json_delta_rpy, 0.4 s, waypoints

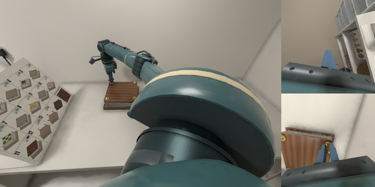R 515 -583 88, 0 0 -100, 75 -66 0, 13. L 428 251 203, 37 -1 -93, -1 -100 0, 0. Base. Head -64 40. Camera 66 -76 523, 33 -69 -64, -90 -43 0

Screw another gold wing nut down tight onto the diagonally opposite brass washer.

{"right": {"position": {"x": 0.4, "y": 0.2, "z": -3.6}, "grip": 0.08}, "left": {"position": {"x": 0.2, "y": -0.2, "z": -0.2}}, "base": {"forward": -0.2, "left": -0.1, "turn_left": 0.0}}
